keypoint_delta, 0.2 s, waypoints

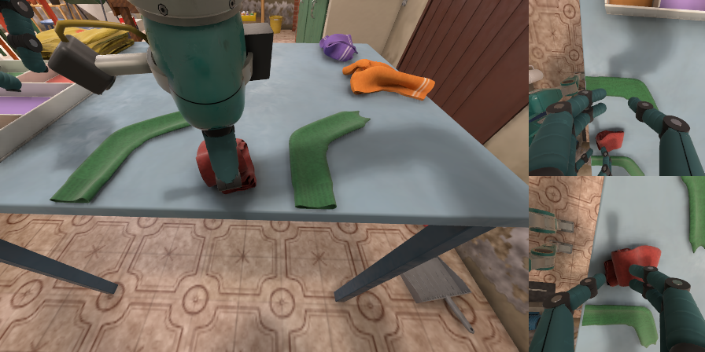R -48 157 166, -6 98 21, -26 -22 94, 32, tips 0 -25 145, 12 25 146, -12 25 146. L -273 75 223, 0 100 1, 3 -1 100, 30, tips 0 24 146, 12 -23 147, -12 -22 147. Base. Head 0 49. Camera 213, 0 75 66, 100 0 0

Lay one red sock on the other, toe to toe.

R501504494498500504496494512t500499500i500501500m500501500 L500500500500500504500500495t500500500i500500500m500500500 B500500500
